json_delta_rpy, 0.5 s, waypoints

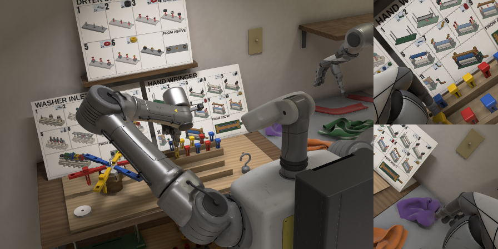R 460 -513 250, 0 0 -100, 100 0 0, 104, tips 9 -10 133, 25 112 135, 7 113 135, -11 113 131. L 654 42 112, 0 0 -100, -99 12 0, 3, tips 16 -37 134, 17 -64 135, 7 -48 74, -11 -44 65. Base. Camera -627 596 826, 82 -39 -42, -46 -89 -8

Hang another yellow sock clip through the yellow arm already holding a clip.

{"right": {"position": {"x": -0.4, "y": -0.3, "z": 0.3}, "thumb": {"thumb_x": 0.0, "thumb_y": 0.1, "thumb_z": 0.0}}, "left": {"position": {"x": -25.3, "y": 64.3, "z": 74.0}, "rotation": {"roll": -0.6, "pitch": -0.2, "yaw": 11.4}, "grip": 0.00, "thumb": {"thumb_x": 3.8, "thumb_y": -30.3, "thumb_z": -13.1}, "index": {"index_x": 5.9, "index_y": 29.3, "index_z": -13.7}, "middle": {"middle_x": 0.1, "middle_y": -0.7, "middle_z": -5.8}, "ring": {"ring_x": 0.0, "ring_y": -1.7, "ring_z": -4.0}}, "base": {"forward": 0.2, "left": -0.1, "turn_left": 0.0}}
